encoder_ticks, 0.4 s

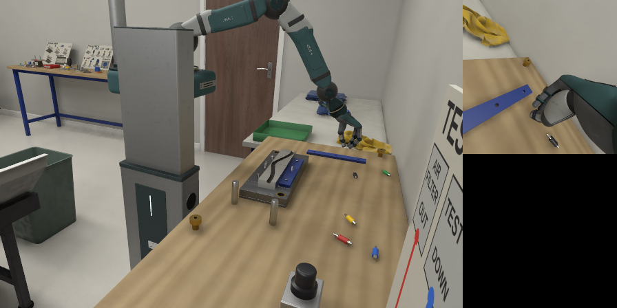R joints 66 62 87 -6 0, 333 -584 85, 0 1 -100, 40 -92 -1, 6, tips 15 36 124, 21 57 125, 4 58 126. Torso joints 850. Base. Camera -943 -670 490, 85 39 -36, 43 -90 4
2802,2756,3035,1984,2050,6,15,36,124,21,57,125,4,58,126,850,0,0,2048

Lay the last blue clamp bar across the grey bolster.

2756,2893,2783,2100,2051,7,15,36,124,21,57,125,4,58,126,850,0,0,2048
